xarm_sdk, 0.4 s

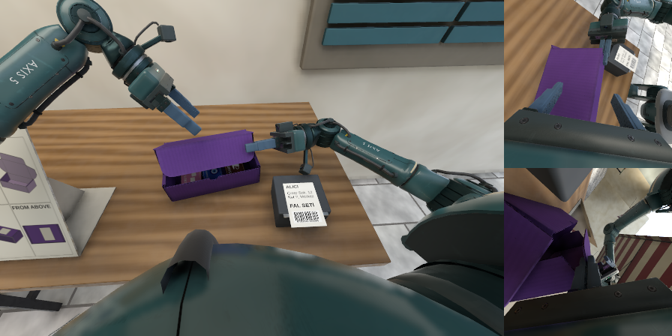R 433 -98 922, -2 100 0, -82 -2 58, 2. L 479 19 992, -16 -58 -80, -98 -2 21, 90. Base. Head -14 49. Camera 105 -19 1230, 64 -16 -75, -25 -97 0
right.set_servo_cartesian([432.9, -97.8, 921.9, 90.1, 54.6, -178.7])
right.set_gripper_position(15)
left.set_servo_cartesian([479.4, 19.5, 991.8, 165.5, -34.1, -80.7])
left.set_gripper_position(696)
base.move(0.0, 0.0, 0.0)
head.move(-14.4, 48.8)

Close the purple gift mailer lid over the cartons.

right.set_servo_cartesian([432.8, -97.6, 921.9, 89.6, 54.8, -179.1])
right.set_gripper_position(1)
left.set_servo_cartesian([467.4, -27.8, 957.6, 169.5, -34.5, -82.6])
left.set_gripper_position(720)
base.move(-0.1, 0.2, 0.0)
